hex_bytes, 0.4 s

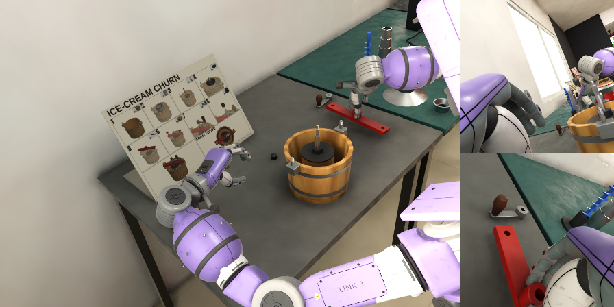R 308 722 1080, 0 100 0, 14 0 99, 21, tips 15 28 124, 24 63 125, 6 65 126, -10 43 56. L -58 615 733, 55 67 51, -24 70 -67, 37, tips 15 -21 124, 24 -72 125, 6 -72 125, -10 -40 66. Base. Camera 1557, -9 61 79, 99 14 0

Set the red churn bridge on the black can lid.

7FC801741800800800EEA7FF7EA80C80080080080580C8018008008008008008008008008009DB800800800800800800800800800800800800800800800
